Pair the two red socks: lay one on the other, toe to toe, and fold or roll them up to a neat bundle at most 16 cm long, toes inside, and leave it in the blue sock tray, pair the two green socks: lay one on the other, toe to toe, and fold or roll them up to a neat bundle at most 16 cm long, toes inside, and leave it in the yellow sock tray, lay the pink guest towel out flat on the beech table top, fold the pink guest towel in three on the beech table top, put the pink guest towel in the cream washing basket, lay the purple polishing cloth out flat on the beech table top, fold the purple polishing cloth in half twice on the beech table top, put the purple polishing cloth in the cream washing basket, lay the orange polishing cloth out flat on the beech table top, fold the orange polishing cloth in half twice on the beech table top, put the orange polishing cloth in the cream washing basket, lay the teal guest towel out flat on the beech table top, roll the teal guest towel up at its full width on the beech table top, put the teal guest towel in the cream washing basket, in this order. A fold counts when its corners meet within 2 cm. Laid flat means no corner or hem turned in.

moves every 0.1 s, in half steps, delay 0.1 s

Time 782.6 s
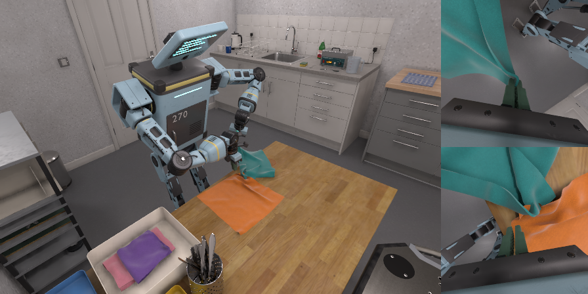C532 R513709518511599507557500418005e449655463 L518707585481597518405477524002e555614635

R504484465493464500521 L502502501
R506482462492462502500 L502502501
R505484459492462502508 L503502502
R508488454493464500500 L502500504
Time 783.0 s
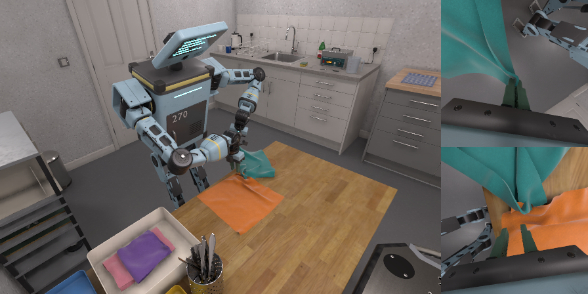C532 R514706511509599505575497434026e451649458 L518708585481597518405477524002e555614635

R509490448493464500507 L502500504
R511492444493464500500 L502502504
R514496444493464500507 L502502504
R514498444493464500500 L502502504
